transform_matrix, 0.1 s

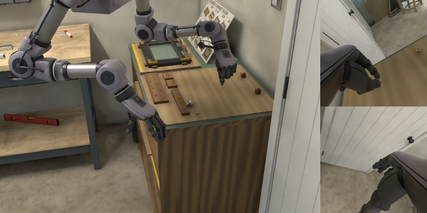R 257 -318 173, -1 -9 -100, 100 5 -2, 96, tips 15 -12 123, 26 105 124, 5 106 125, -16 106 122, -40 102 103. L 404 235 115, 3 -5 -100, -60 80 -6, 0, tips 15 -39 125, 21 -55 126, 5 -43 68, -12 -41 60, -27 -39 55. Base. Camera 652 -1211 843, -31 81 -51, 94 33 -4
right matrix: -0.049 0.999 -0.011 0.257 0.994 0.047 -0.095 -0.318 -0.094 -0.016 -0.995 0.173; gripper: 0.096; thumb: 0.015 -0.012 0.123; index: 0.026 0.105 0.124; middle: 0.005 0.106 0.125; ring: -0.016 0.106 0.122; little: -0.040 0.102 0.103
left matrix: -0.801 -0.599 0.028 0.404 -0.599 0.799 -0.052 0.235 0.008 -0.058 -0.998 0.115; gripper: 0.000; thumb: 0.015 -0.039 0.125; index: 0.021 -0.055 0.126; middle: 0.005 -0.043 0.068; ring: -0.012 -0.041 0.060; little: -0.027 -0.039 0.055
base: 0.000 0.000 0.000

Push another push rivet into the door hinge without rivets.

right matrix: -0.048 0.999 -0.011 0.257 0.994 0.047 -0.097 -0.318 -0.096 -0.016 -0.995 0.173
left matrix: -0.685 -0.726 0.055 0.399 -0.728 0.682 -0.068 0.271 0.012 -0.087 -0.996 0.118; thumb: 0.017 -0.045 0.123; index: 0.020 -0.049 0.124; middle: 0.005 -0.044 0.069; ring: -0.011 -0.041 0.060
